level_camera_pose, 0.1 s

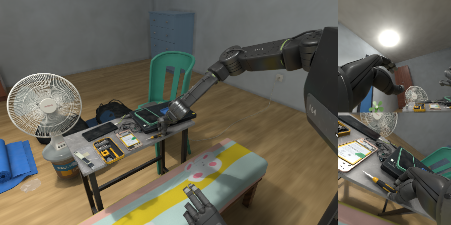R -39 590 816, -12 99 -7, -50 0 86, 4, tips 13 26 104, 14 48 105, 5 37 61, -8 34 54, -18 33 49. L 58 422 327, -43 19 88, 43 90 2, 41, tips 12 -13 105, 20 -66 106, 5 -66 105, -8 -34 55, -18 -33 50. Camera 602, 0 50 87, 100 0 0
R490648454488599493450500586004t500500500i500500500m500500500r500500500l500500500 L515606332457519588543590502041t500500500i500500500m500500500r500500500l500500500

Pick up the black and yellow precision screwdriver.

R490647454488599493450500586000t501515495i502487494m500500497r500500498l501500498 Ll500500499
